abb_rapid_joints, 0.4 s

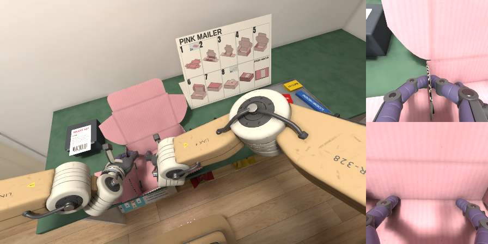R joints 72 -9 -122 69 -43 -50 -110, 489 -17 17, 70 5 -72, 7 -100 0, 94, tips 0 -55 147, 0 55 147. L joints 76 15 -116 96 -37 -60 -116, 487 110 60, 72 -8 -69, -3 -100 9, 0, tips 0 9 145, 0 -4 145. Torso joints 553. Base. Camera 179 -48 610, 55 -12 -83, -31 -95 -7
T_ROB_R: MoveAbsJ [72.4,-9.0,-121.5,69.2,-43.2,-50.1,-110.3], vmax, fine, tool0;
T_ROB_R: g_MoveTo 93.7;
T_ROB_R: Set_thumb [0.0,-55.4,146.5];
T_ROB_R: Set_index [0.0,54.9,146.5];
T_ROB_L: MoveAbsJ [75.9,15.4,-115.6,96.3,-37.4,-60.5,-116.4], vmax, fine, tool0;
T_ROB_L: g_MoveTo 0.0;
T_ROB_L: Set_thumb [0.0,9.3,144.6];
T_ROB_L: Set_index [0.0,-3.6,145.4];
Set_torso [553.4];
Set_base [0.0,0.0,0.0];

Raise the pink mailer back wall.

T_ROB_R: MoveAbsJ [70.5,-11.0,-119.8,63.9,-45.0,-49.9,-109.6], vmax, fine, tool0;
T_ROB_R: g_MoveTo 76.9;
T_ROB_R: Set_thumb [0.0,-51.4,147.2];
T_ROB_R: Set_index [0.0,48.2,147.4];
T_ROB_L: MoveAbsJ [77.5,14.8,-122.0,97.4,-29.0,-61.2,-119.8], vmax, fine, tool0;
T_ROB_L: Set_thumb [0.0,-14.8,130.3];
T_ROB_L: Set_index [0.0,33.1,118.0];
